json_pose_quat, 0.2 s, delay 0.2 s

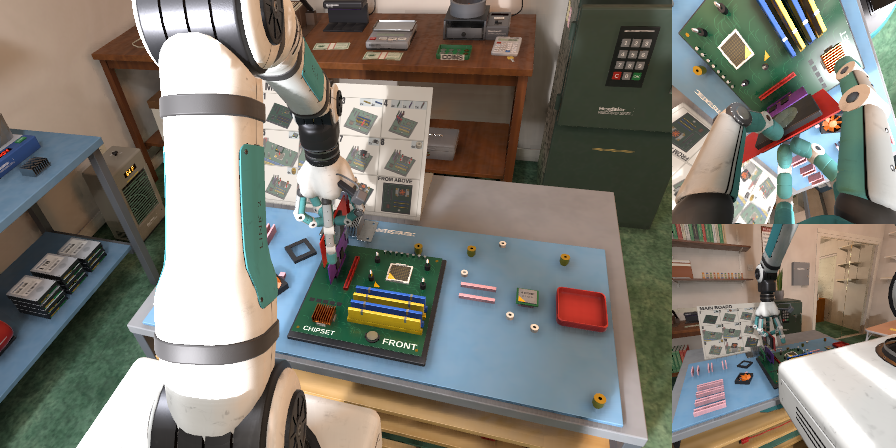R 566 87 161, 0 1 -100, 0 100 1, 15, tips 0 -15 132, 89 -29 145, 8 13 132, -8 13 132, -89 -29 145. Base. Camera -115 -197 792, 70 28 -65, 29 -95 -10
{"arm": {"position": [0.566, 0.087, 0.161], "rotation": [0.000, -0.001, -1.000, -0.004], "gripper": 0.015, "thumb": [0.000, -0.015, 0.132], "index": [0.089, -0.029, 0.145], "middle": [0.008, 0.013, 0.132], "ring": [-0.008, 0.013, 0.132], "little": [-0.089, -0.029, 0.145]}, "base": [0.000, 0.000, 0.000]}

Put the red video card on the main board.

{"arm": {"position": [0.559, 0.059, 0.113], "rotation": [0.001, -0.001, -1.000, -0.001], "gripper": 0.000, "thumb": [0.000, -0.006, 0.125], "middle": [0.005, 0.005, 0.126], "ring": [-0.007, 0.004, 0.126], "little": [-0.089, -0.028, 0.145]}}
